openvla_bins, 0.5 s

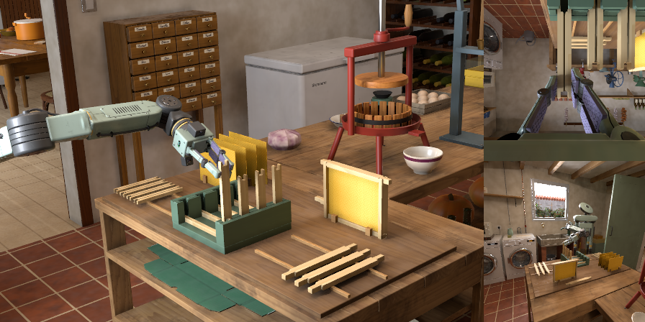R -51 20 1689, 59 60 -54, 78 -23 58, 23. Base. Camera 1583, -5 -95 -31

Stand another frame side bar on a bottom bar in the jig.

128 147 134 128 128 128 0 128 128 128
